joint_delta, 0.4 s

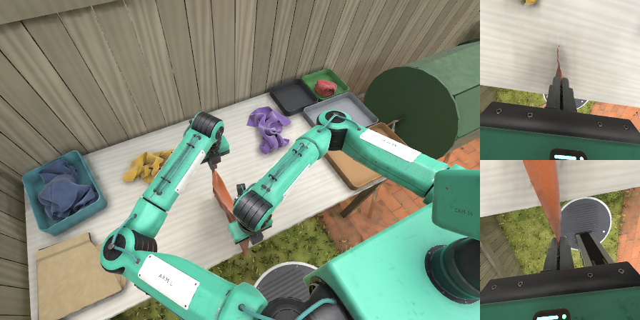R joints 76 -11 -89 104 77 -97 114, 320 188 296, 0 -1 -100, 0 -100 1, 2. L joints 66 38 -66 100 73 -102 56, 593 188 295, -1 0 -100, 0 -100 0, 2. Torso joints 804. Base. Camera 144 320 1067, 47 -25 -85, -44 -90 2

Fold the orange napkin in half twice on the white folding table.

R473553472551464528501498 L484463479488464513526499
